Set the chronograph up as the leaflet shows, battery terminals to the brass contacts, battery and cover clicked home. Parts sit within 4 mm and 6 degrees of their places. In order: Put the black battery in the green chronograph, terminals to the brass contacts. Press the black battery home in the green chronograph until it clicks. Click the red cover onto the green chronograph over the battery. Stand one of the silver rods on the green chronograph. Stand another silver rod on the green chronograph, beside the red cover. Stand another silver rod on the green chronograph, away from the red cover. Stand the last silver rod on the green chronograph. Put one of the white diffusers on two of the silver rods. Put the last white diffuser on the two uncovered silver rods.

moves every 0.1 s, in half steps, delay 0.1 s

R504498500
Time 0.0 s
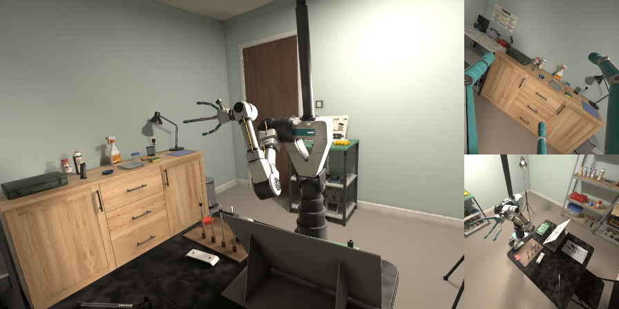C512 R452515562410507542542499591175t500404700i583548700m417548700e532587491

R504494500
R506486502e502492504
R506472502e505480508
R506458504e509468515
R506446504498500502500e511458517
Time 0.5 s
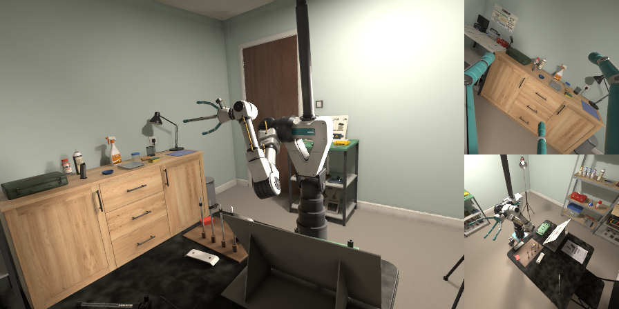C512 R452513563410507542542499591175t500404700i583548700m417548700e532583491

R504436502e509446515
R504428500e505436510
R504430500e507440511
R504434500e509444513
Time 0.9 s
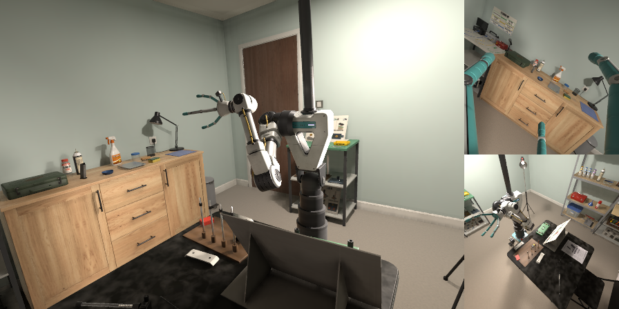C512 R453503563410507542542500591175t500404700i583548700m417548700e533574493

R502438498e511450515
R502440498e509450515
R502442498e509452515
R504442500e507450513
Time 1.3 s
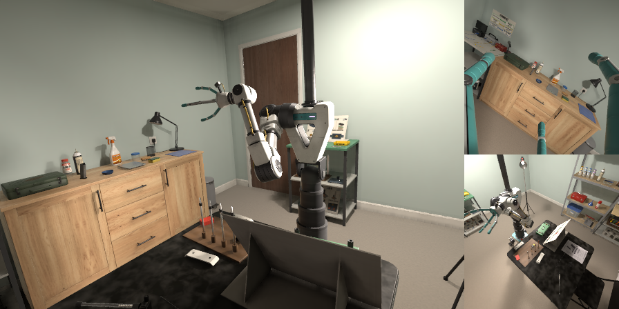C512 R453494563410507542542500591175t500404700i583548700m417548700e535565495

R504444500e507452513
R504440500502500500500e505448510
R502442498e507450511
R502442498e505448508
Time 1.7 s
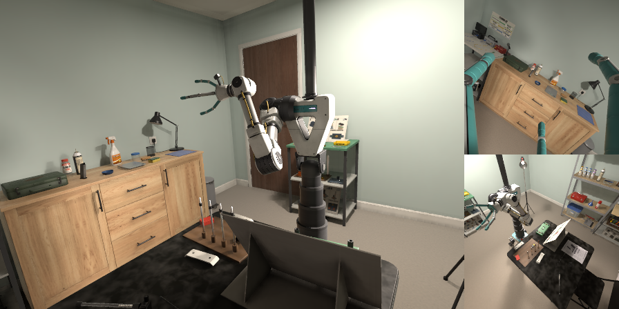C512 R453485563410507542542500591175t500404700i583548700m417548700e536557496

R502446498e505452508
R504446500e503450508
R504446500e503450508
R504444500e502448506
